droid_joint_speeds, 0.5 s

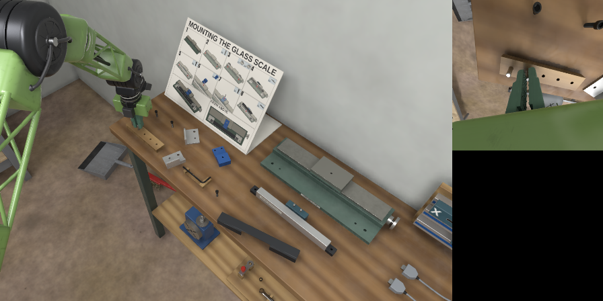R joints -9 56 86 0 37 4, 969 141 903, 1 0 -100, 8 -100 0, 7. Torso joints 755. Base. Camera 255 -418 1851, 59 20 -78, 32 -95 0

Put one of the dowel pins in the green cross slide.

[0.00, -0.07, -0.01, 0.00, 0.09, 0.00, 1.00, 0.000, 0.000, 0.000, 0.000]
